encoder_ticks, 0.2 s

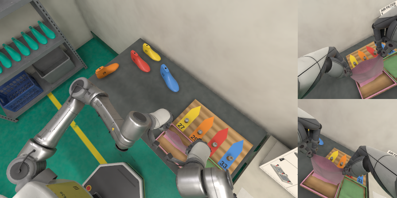R joints 103 83 -82 110 -92 66 -118, 586 -230 265, 2 18 -98, 100 -9 0, 0, tips 17 43 136, 19 56 136, 7 49 68, -11 47 60. L joints 90 31 -58 113 62 -96 93, 596 -97 264, -2 -17 -99, -100 9 0, 0, tips 17 -43 135, 18 -56 136, 7 -48 68, -11 -47 60. Torso joints 599. Base. Camera 446 -186 978, 26 31 -91, 64 -76 -7
3222,2991,1117,3299,998,2793,708,0,17,43,136,19,56,136,7,49,68,-11,47,60,3077,2398,1394,3330,2755,957,3107,0,17,-43,135,18,-56,136,7,-48,68,-11,-47,60,599,0,0,2048

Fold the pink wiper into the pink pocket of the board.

3225,3005,1123,3329,1000,2802,725,0,20,68,126,21,33,126,7,49,67,-11,47,60,3077,2399,1399,3358,2763,940,3128,0,20,-67,126,22,-33,126,7,-48,68,-11,-47,60,599,0,0,2048
